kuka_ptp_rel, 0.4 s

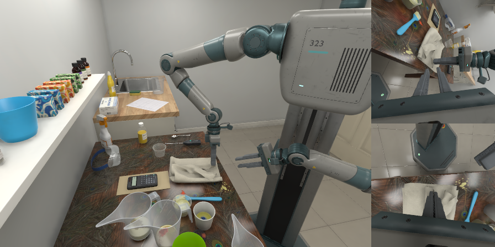R joints 1 78 -92 131 -16 -46 -23, 106 -371 844, 17 14 -98, 82 53 22, 2. L joints -1 15 -82 115 10 -43 69, 110 -234 912, 0 -85 -53, -17 -52 83, 24. Torso joints 932. Camera 862 -38 1508, -73 -50 -46, -56 83 0

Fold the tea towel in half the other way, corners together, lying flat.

R: PTP_REL {A1 -9.85, A2 3.68, A3 2.45, A4 -7.12, A5 -37.70, A6 9.92, A7 30.14}
R: GRIP(3.8)
